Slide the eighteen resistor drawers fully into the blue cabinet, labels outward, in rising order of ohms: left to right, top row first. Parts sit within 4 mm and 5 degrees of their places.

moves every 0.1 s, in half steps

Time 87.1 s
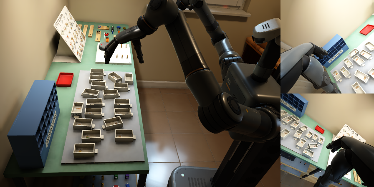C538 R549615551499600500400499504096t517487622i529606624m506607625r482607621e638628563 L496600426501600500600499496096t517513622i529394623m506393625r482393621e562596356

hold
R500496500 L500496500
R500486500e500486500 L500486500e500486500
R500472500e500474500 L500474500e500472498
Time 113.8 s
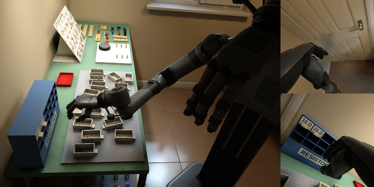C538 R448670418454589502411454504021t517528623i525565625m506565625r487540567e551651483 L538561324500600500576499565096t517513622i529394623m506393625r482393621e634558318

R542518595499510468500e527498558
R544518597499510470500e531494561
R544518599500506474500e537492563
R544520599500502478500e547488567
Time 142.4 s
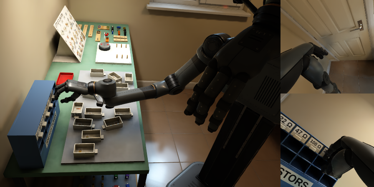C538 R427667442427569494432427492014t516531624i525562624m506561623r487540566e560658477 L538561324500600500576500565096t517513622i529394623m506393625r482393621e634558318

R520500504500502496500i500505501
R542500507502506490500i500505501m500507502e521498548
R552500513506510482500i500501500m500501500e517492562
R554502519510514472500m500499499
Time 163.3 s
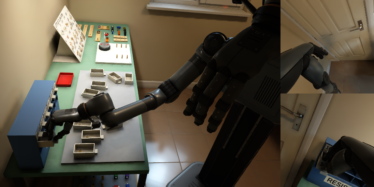C538 R435666387454586477412452496002t517536623i524555626m506554625r486543556e549652451 L538561324500600500576499565096t517513622i529394623m506393625r482393621e634558318

R518480500515510534500t500499499i500502499m500502499
R532494501517510534500t500493501i501510500m500509500r500498504
R542510503517508532500t500494501i501507499m500508500r500497506
R546532503512506526500t500496501r500497506
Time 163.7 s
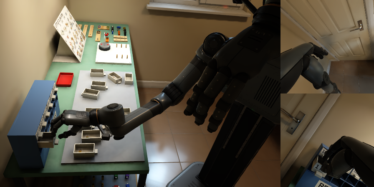C538 R441664387434574490426433494013t517532623i525562625m506561624r487541560e556657453 L538561324500600500576499565096t517513622i529394623m506393625r482393621e634558318

R544550503508504518500r500499506
R526560504
R504558502r500500503
R472534498r500500502
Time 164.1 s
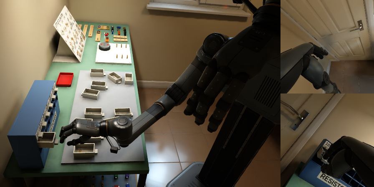C538 R446675388428569494431428492016t517531623i525563624m506563624r487540565e560659456 L538561324500600500576499565096t517513622i529394623m506393625r482393621e634558318

R450512497500500500500
R440498495
R442498495500500500500
R456496499
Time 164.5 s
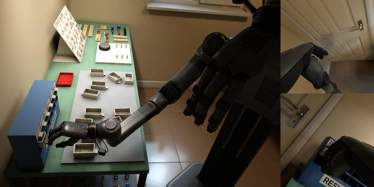C538 R436677387428569494431428492016t517531623i525563624m506563624r487540567e551653452 L538561324500600500576499565096t517513622i529394623m506393625r482393621e634558318

R476498500
R490498500
hold
Rm500503501
